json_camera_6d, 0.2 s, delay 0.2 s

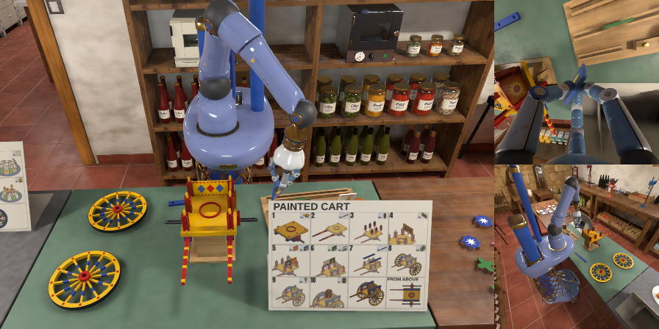R 101 61 1140, -16 76 63, 78 49 -39, 1, tips 0 -12 146, 5 4 146, -5 4 146. Base. Camera 937, -2 -80 -60
{"arm": {"position": [0.101, 0.061, 1.140], "rotation": [0.603, -0.434, 0.670, 0.782, 0.490, -0.386], "gripper": 0.001, "thumb": [0.000, -0.012, 0.146], "index": [0.005, 0.004, 0.146], "middle": [-0.005, 0.004, 0.146]}, "base": [0.000, 0.000, 0.000]}

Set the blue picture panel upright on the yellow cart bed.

{"arm": {"position": [0.041, 0.053, 1.086], "rotation": [0.352, -0.534, 0.769, 0.904, 0.406, -0.132], "gripper": 0.005, "thumb": [0.000, 0.003, 0.138], "index": [-0.011, -0.006, 0.133], "middle": [0.011, -0.006, 0.134]}, "base": [0.000, 0.000, 0.000]}
